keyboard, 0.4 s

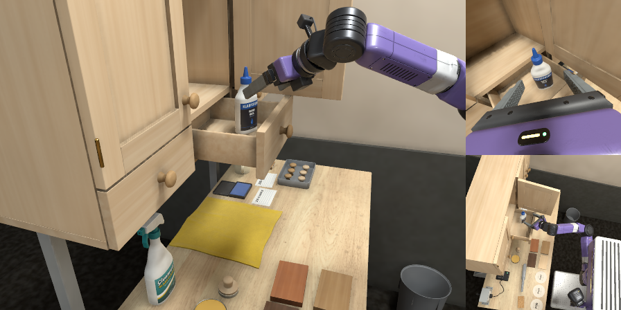R 74 241 863, -49 55 68, 81 0 59, 97. Camera 1722, -1 44 90, 100 2 0

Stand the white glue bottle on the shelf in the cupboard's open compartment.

> a24 f26 w29 k1
